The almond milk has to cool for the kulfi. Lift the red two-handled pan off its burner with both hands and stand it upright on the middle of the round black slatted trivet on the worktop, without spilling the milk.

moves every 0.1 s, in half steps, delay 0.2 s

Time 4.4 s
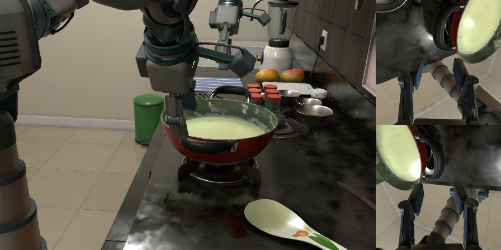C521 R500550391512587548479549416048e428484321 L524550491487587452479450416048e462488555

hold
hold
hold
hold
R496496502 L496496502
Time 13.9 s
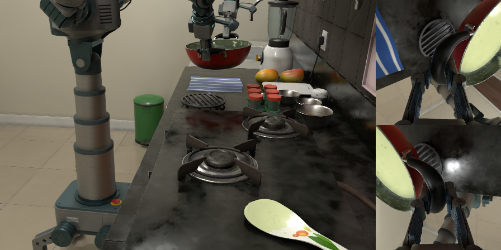C521 R515560564512587548477550417021e448484492 L540557646486587452479450416021e481492717

R449542541502500508500e526522506 L447546541502502508500
R464572528502500508500e538534508 L462576528502502508500
R479588515502500506500e543538513 L477590515
R490582505e541534517 L488584505
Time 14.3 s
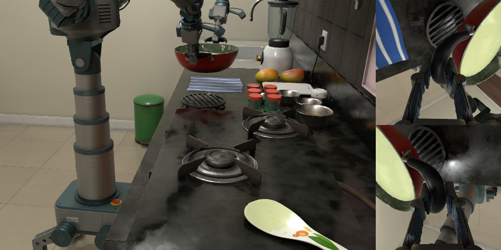C521 R505570573508587549475550417021e452487493 L530568655482587453482450415021e477496725

R490570501 L488572501500502502500
R490554499 L488556499
R492536498 L492538500
R494524498 L492524498
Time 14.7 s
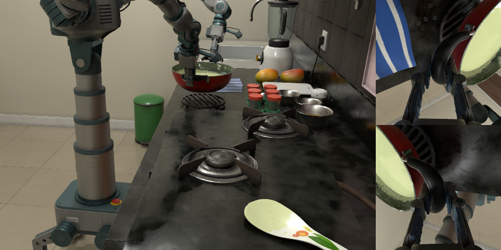C521 R504587574507586550474550417021e459493496 L529585656481586453482450415021e480503725

R496510498 L494510498
R496500498
L496492498
L496492498
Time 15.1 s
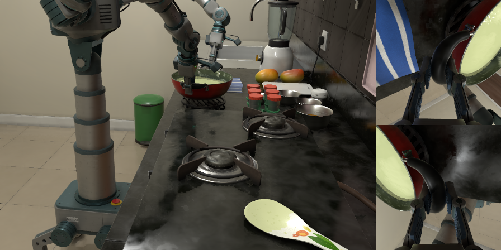C521 R504592574507586550474550417021e461495497 L528590656481586453483450415021e481505724

hold
hold
R498492498
R500496498 L498496500
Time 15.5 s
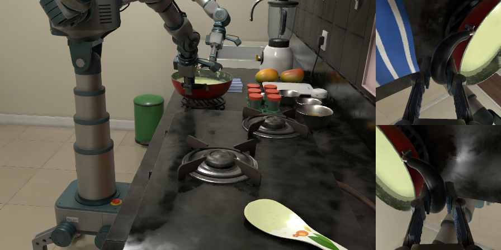C521 R504592574507586550474550417021e461495497 L528590656481586453483450415021e481505724

R502500500 L500500500
R504502500 L502502500
R504502500 L502500500
R500500500 L500500500
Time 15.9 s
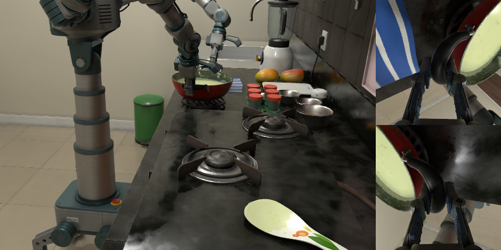C521 R505594575507586550474550417021e462496497 L529592656481586453483450415021e482506724

R498502498 L498500500
R496502498 L496500500e511498487
R496500498 L496500500
R496498498 L496498500
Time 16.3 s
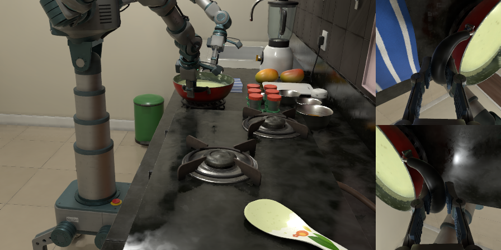C521 R506596575507586550474550417021e463498498 L530594657481586453483450415021e482507723

R496498498 L496498500
R496502498 L494500500
R496492498500500500500 L496490500
hold
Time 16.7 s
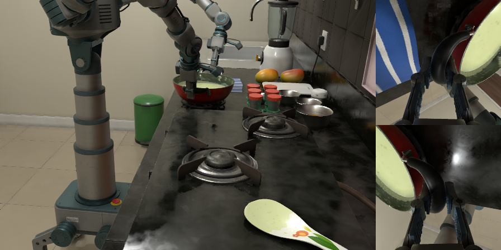C521 R506596575507587550474550417021e464498498 L530594657481586453483450415021e483507722

hold
hold
hold
hold
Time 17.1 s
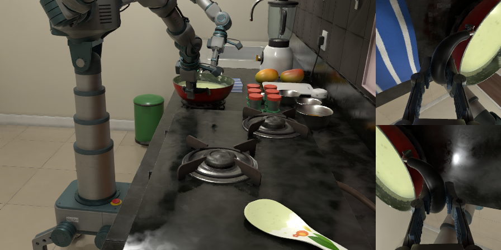C521 R506596575507586550474550417021e463498498 L530594657481586453483450415021e483507722

R496494498 L496494500
R496498498 L494496500
R496500498 L494498500
hold
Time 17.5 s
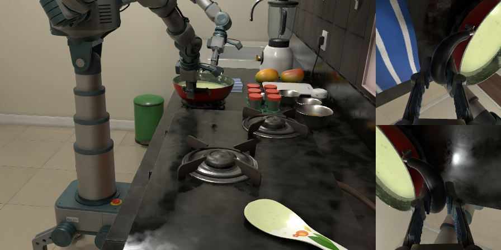C521 R506596575507586550474550417021e464498498 L530594657481586453483450415021e483507722

L496500500
hold
R496502498
hold
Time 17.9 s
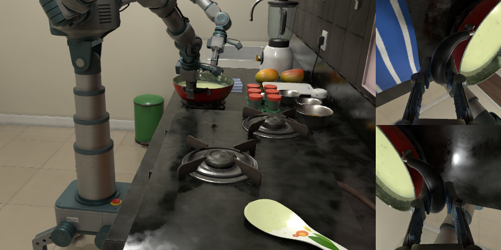C521 R506596575507587550474550417021e464498498 L530594657481586453483450415021e483507722

R498494498 L498492500500500500500
hold
hold
hold
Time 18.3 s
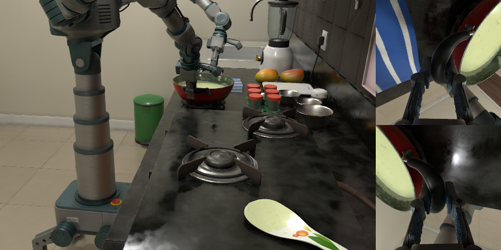C521 R506596575507587550474550417021e464498498 L530594657481586453483450415021e483507722

R496492498
hold
hold
hold
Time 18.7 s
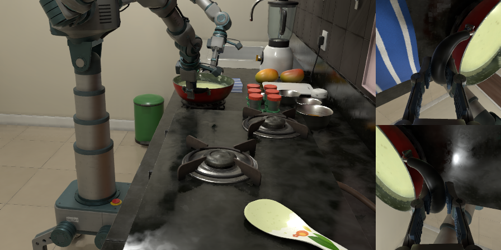C521 R506596575507587550474550417021e464498498 L530594657480586453483450415021e483507722

hold
hold
hold
hold
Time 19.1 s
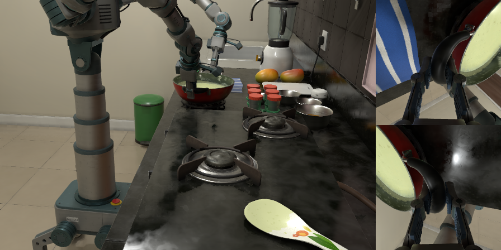C521 R506596575507587550474550417021e464498498 L530594657480586453483450415021e483507722

L496490500
R496496500500500500527 L496496498500500500527
hold
hold
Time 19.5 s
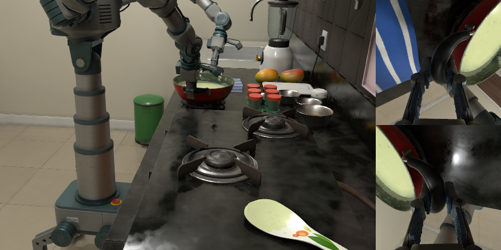C521 R506596575507586550474550417022e464498498 L530594656481586453483450415024e483507722

hold
R498500498 L498498500
hold
R496498498
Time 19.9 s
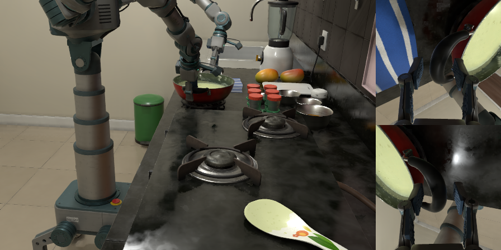C521 R506596575507587550474550417048e464498498 L530594656480586453483450415048e483507722

R496498496 L498496502502502498500
R495488490 L500488508
R493468480 L503468516
R489446475 L501446522
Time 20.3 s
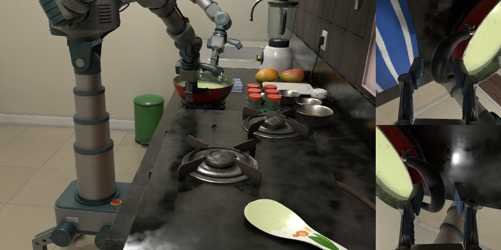C521 R505595574507587550474549417048e463498497 L530593657480587454482451415048e483506722

R480430475502502500500 L489426521
R467422480 L475420514
R461420486 L465420508
R460426492 L462426504
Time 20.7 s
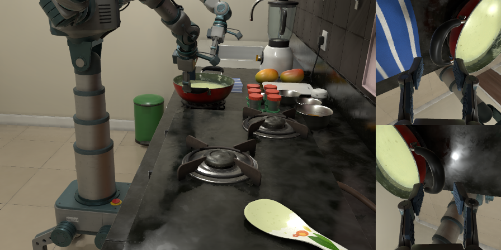C521 R502582569507586550473550418048e452493490 L528580662481587454482451415048e476501727

R464438494 L464438502
R472454496 L474454500
R484472497 L486472499
R494486498 L492486498
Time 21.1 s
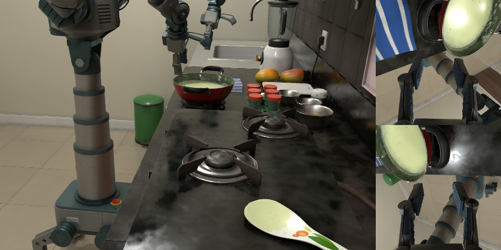C521 R494569567508586550473550418048e442487486 L521567663481587454482451415048e469496732

R498494500
hold
hold
hold
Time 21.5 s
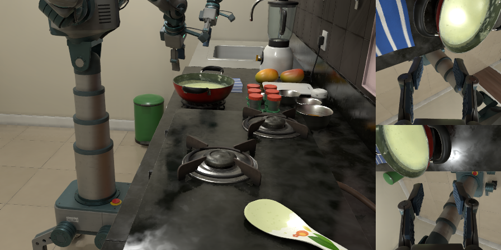C521 R494567567507586550473550418048e441487486 L521565663481587454482451415048e468495732

hold
hold
R498498498 L498498498
R498498496
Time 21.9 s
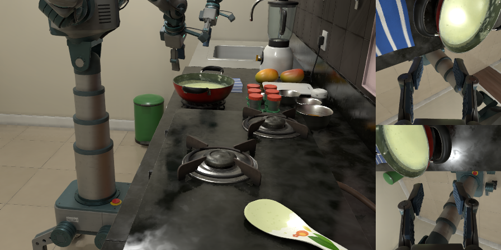C521 R494567567507586550473550418048e441487486 L521565663481587454482451415048e468495732

L498496498
hold
hold
hold
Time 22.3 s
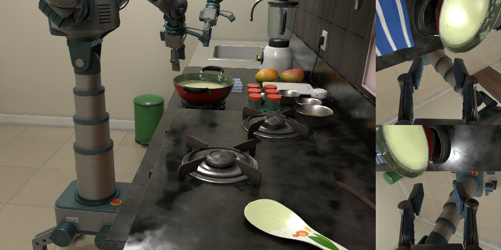C521 R494567567507586550473550418048e440487485 L521565662481587454482451415048e468495732

hold
hold
hold
hold
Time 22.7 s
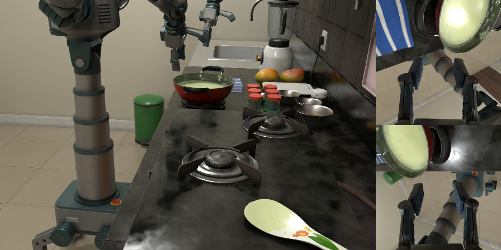C521 R494567567507586550473550418048e440487485 L521565662481587454482451415048e468495732

hold
hold
hold
hold
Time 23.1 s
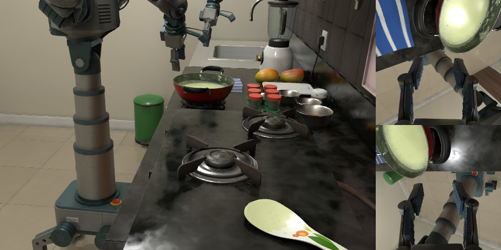C521 R494567567507586550473550418048e440487485 L521565662481587454482451415048e468495732

hold
hold
hold
hold
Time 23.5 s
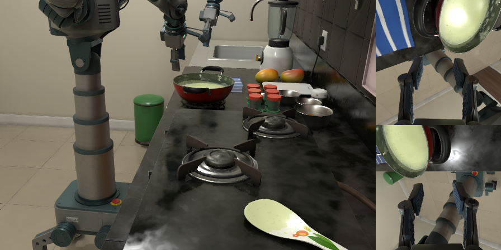C521 R494567567507586550473550418048e440487485 L521565662481587454482451415048e468495732

done
